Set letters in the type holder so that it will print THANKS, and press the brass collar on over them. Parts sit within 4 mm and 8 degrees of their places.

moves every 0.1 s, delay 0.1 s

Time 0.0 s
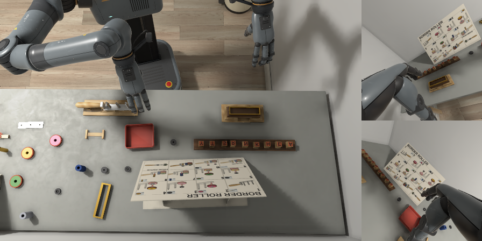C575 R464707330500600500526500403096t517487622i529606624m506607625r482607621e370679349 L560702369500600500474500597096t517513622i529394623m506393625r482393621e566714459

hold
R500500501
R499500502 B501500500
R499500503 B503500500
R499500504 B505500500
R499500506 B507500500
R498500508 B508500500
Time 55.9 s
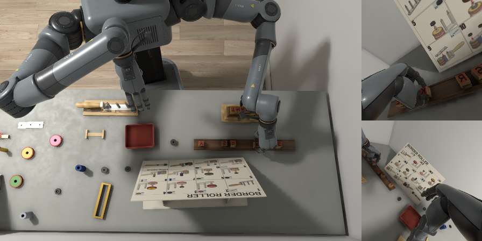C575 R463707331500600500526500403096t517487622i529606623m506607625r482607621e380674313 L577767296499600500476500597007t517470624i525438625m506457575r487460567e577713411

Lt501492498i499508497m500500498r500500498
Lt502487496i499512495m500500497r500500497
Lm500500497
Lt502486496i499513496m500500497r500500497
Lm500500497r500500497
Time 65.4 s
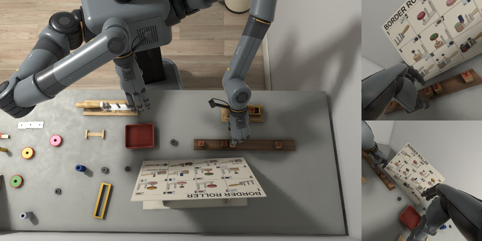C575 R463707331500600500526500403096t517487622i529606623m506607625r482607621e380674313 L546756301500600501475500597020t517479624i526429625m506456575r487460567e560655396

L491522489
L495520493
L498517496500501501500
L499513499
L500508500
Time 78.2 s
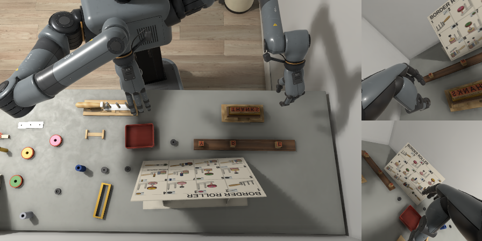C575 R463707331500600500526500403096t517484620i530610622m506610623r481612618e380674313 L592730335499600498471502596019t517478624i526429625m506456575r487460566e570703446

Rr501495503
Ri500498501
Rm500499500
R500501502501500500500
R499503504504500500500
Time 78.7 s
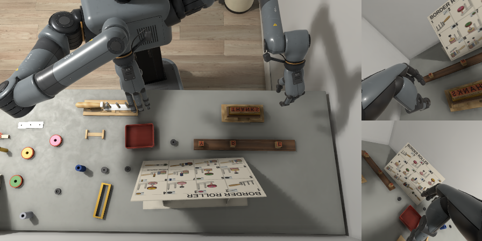C575 R463707331500600501526501403096t517487622i529606624m506607624r482607621e380674313 L592730335499600498471502596019t517478624i526429625m506456575r487460566e570703446

R498506508506499500500
R497508511509499500500e495504501
R497509514512499500500e493504501 Le500496500
R497509518515499499500e491507501
R496510522517500499500e491508501
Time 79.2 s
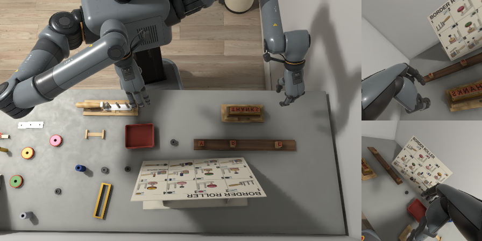C575 R462711338500598519528518406096t517487622i529606624m506607624r482607621e377677313 L592730335499600498471502596019t517478624i526429625m506456575r487460566e570702446

R495510526520500499500e490511501
R495507529523501499500e489510502
R495503532526502498500e488510504
R496499535529503498500e488514503
R497494536531504498500e486515503
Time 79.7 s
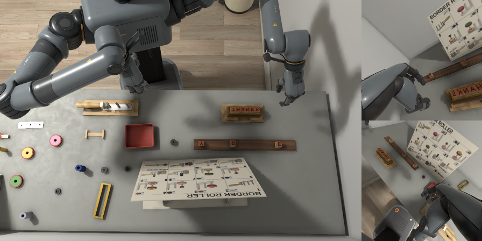C575 R460713356504581559526556421096t517487622i529606624m506607624r482607621e371683314 L592730335499600498471502596019t517478624i526429625m506456575r487460566e570702446

R498487535534506498500e486515505
R499480533537508498500e483513508
R502473529539510499500e483515507
R505466523541513499500e482515509
R508460514543515500500e481516510
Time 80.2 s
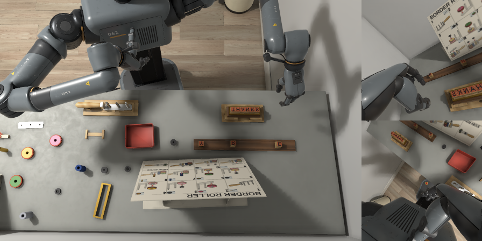C575 R461700374519526595520593470096t517487622i529606624m506607624r482607621e363690318 L592730335499600498471502596019t517478624i526429625m506456575r487460566e570702447

R510455503545517502500e481514512
R513453489547519503500e481516512
R516454475548521505500e481514513
R518460460549523507500e481513515
R518470445550524509500e482512516
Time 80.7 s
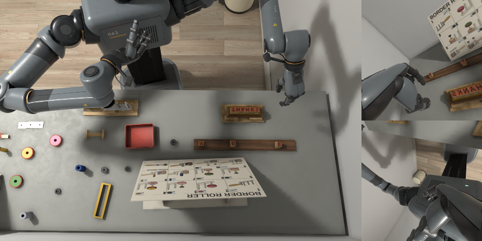C575 R468676368549460577515591538096t517487622i529606624m506607624r482607621e355695323 L592730335499600498471502596019t517478624i526429625m506456575r487460566e570703446

R517482433551524511500e482511517
R514497423552524513500e482509518
R510514416553525514500e481508520
R504532413553525516500e483508520
R497550414553524518500e485506519
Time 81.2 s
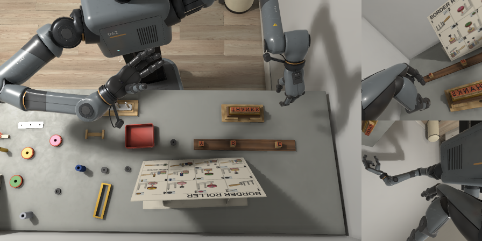C575 R477674321581444483535523591096t517487622i529606624m506607624r482607621e344701334 L592730335499600498471502596019t517478624i526429625m506456575r487460566e570702447

R489565417553525519500e486504519
R481577423553526521500e485505520
R473581432551526522500e489506517
R467572445544523521500e491508515
R464556456536520520500e494509513
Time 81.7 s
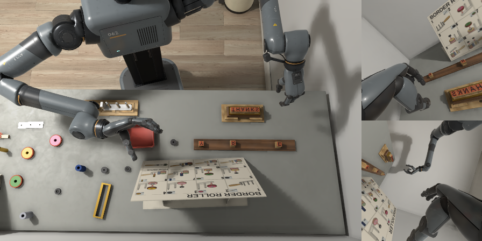C575 R468711284570511429570470564096t517487622i529606624m506607624r482607621e339703341 L592730335499600498471502596019t517478624i526429625m506456575r487460566e570703446

R461541463530519518500e495512511
R461528473526516516500e496514510
R458521476524515514500e496512509
R457516483523514512500e497510508
R457513490522512511500e497511509
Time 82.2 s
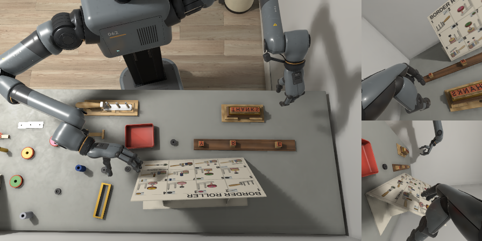C575 R446731267536565433593471522096t517487622i529606624m506607624r482607621e336708347 L592730335499600498471502596019t517478624i526429625m506456575r487460566e570702447

R457510496521511510500e497509509
R458507501520510509500e497508509
R460505506520509508500e497506508
R462503510519507507500e498505507
R463502512518506506500e498506508
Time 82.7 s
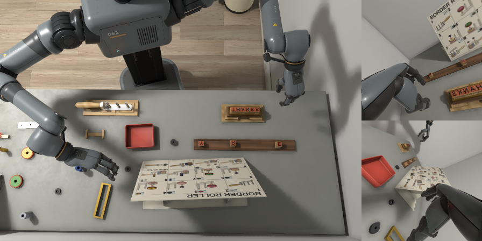C575 R420737269512592462599484494096t517487622i529606624m506607624r482607621e334713353 L592730335499600498471502596019t517478624i526429625m506456575r487460566e570703446

R466501513516505505500e498505508
R469500514515504505500e498503506
R472498515514503504500e498503506
R475497514512503503500e498503506
R478497513510502503500e498502506
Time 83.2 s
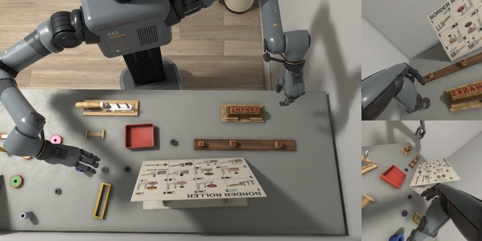C575 R404737278504599486598494484096t517487622i529606624m506607624r482607621e333716358 L592730335499600498471502596019t517478624i526429625m506456575r487460566e570702446

R481497512509501503500e500502502
R485497510508501502500e500500501
R489498508506501502500e500501501
R492498506504501501500
R495499504502500501500
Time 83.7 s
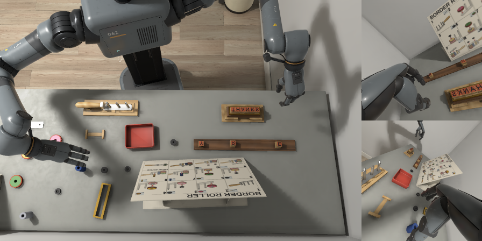C575 R396736284500600499598499481096t517487622i529606624m506607624r482607621e332717360 L592730335499600498471502596019t517478624i526429625m506456575r487460566e570702446

hold
hold
hold
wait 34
R501500497t500505502i500496501m500495500r500495500
R503500494t500508502i499493501m500494500r501492500
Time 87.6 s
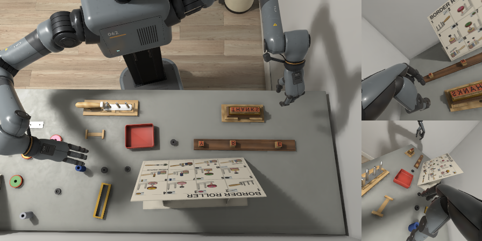C575 R396736284500600500598500482096t517488622i529605624m506606624r482606622e332717359 L592730335499600498471502596019t517478624i526429625m506456575r487460566e570702446

R505501489t500509502i499493501m500494500r501491499
R507502485t500508501i499495500m500493500r500496499
R510503481t500505500i500495500r500496500
R512504477500500499500t500506500i499493500m500493500r501493500
R514506473t500509500i499490500m500489500r501489500
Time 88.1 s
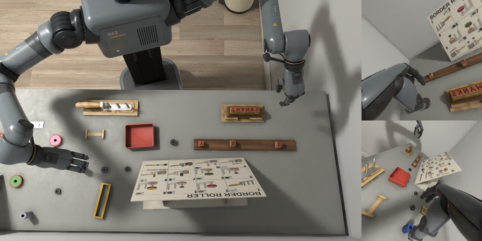C575 R400737275500600500598500482079t517500624i528594625m506596624r483595621e336716351 L592730335499600498471502596019t517478624i526429625m506456575r487460566e570702446

R515508471t500504500i500498500m500498500r501494500
R517510469t500514500i500493500m500496500r500495500
R517512468t500502500i500497500m500496500r500496500
R517513467t500503500i500496500
R516515468499500499500m500499500
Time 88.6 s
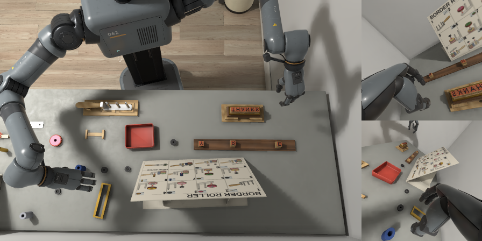C575 R408743258500600501598500482061t517509624i527585625m506587624r484585621e347718336 L592730335499600498471502596019t517478624i526429625m506456575r487460566e570702447

R516518470t500511499i500494500m500498500
R515521472t500500499i500499500m500498500
R513524476t500505500i500496500m500496500
R512526479t500495500i500502500m500499500
R509527484
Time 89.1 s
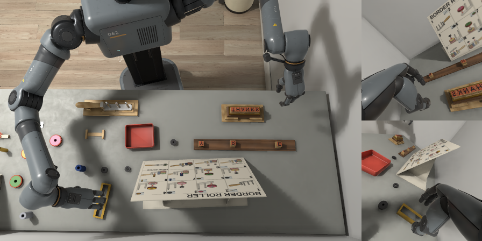C575 R416754244501600500598499482053t517513624i527582625m506584624r484584621e359722326 L592730335499600498471502596019t517478624i526429625m506456575r487460566e570702447

R506526489
R503523495
R501519498
R500514500500500499500
R500508500
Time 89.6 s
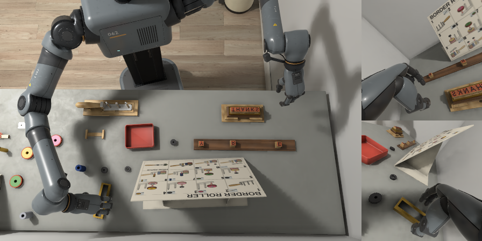C575 R418766241501600500598499482058t517510623i527584625m506584624r484584621e364726325 L592730335499600498471502596019t517478624i526429625m506456575r487460566e570702447

hold
R500501500
L500500500
hold
Rt500501500i500498500m500498500r500498500
R500502499500501500500t500504500m500499500
R501503498499501500500t500503500m500498500r500498500
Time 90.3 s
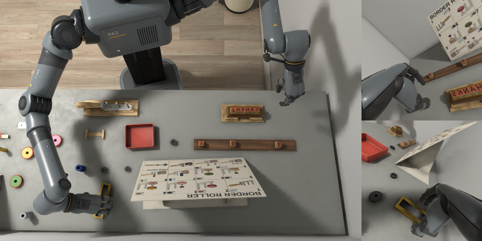C575 R418767241502600500598498481055t517511623i527583625m506583624r484583621e364726325 L592730335499600498471502596019t517478624i526429625m506456575r487460566e570702446

R501505499t500504500i500498500r500497500
R501505500t500511499i500494499m500496499
R500505500t500501500i500499500m500499500
R500505500t500498500i500499500m500498500
R500504500i500502501
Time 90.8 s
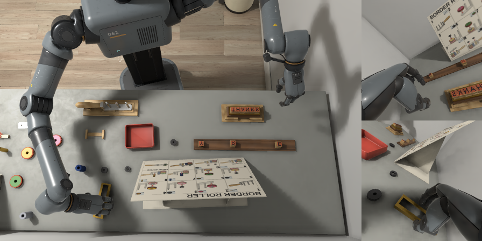C575 R418769240502600499598498481047t517516623i527579625m506581624r484580621e364727325 L592730335499600498471502596019t517478624i526429625m506456575r487460566e570702446

R500502501
R500502501
Ri500500499
R500501499
R500501499
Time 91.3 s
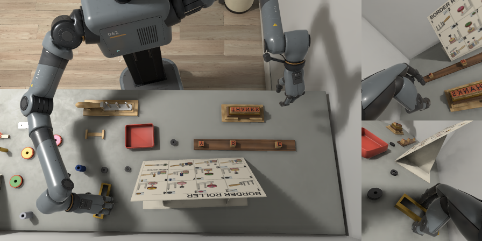C575 R418770240502600499598498481050t517514623i527580624m506580624r484580621e364728326 L592730335499600498471502596019t517478624i526429625m506456575r487460566e570702446

R500501500
R500501500
R500501500
hold
hold
hold
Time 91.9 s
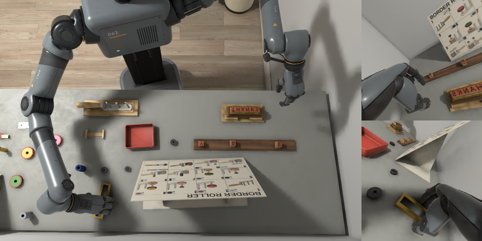C575 R418771240502600499598498481050t517514623i527580624m506580624r484580621e365728325 L592730335499600498471502596019t517478624i526429625m506456575r487460566e570702446

R499500501t500502500i500499500r500498500
R498500501t500507500i500497500m500499500r501494500
Rt501513499i499493500m500497500
Rt501520497i499489499m500494499
Rt501519496i499489499m500493499r500496500
Rt501517496i499489498m500493499
